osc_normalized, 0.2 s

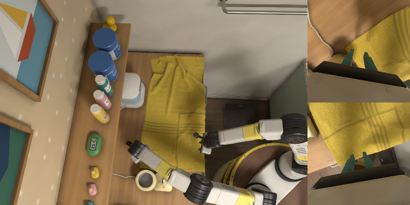R 489 172 979, 14 11 -98, 60 -80 0, 32. L 658 462 958, -4 0 -100, -3 -100 1, 37. Camera 387 450 2526, 30 -15 -94, -64 -76 -8

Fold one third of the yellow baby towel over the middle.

[-0.137, 0.161, -0.085, -0.032, 0.021, 0.072, 0.48, -0.021, 0.062, -0.053, -0.004, 0.017, 0.024, 0.39]
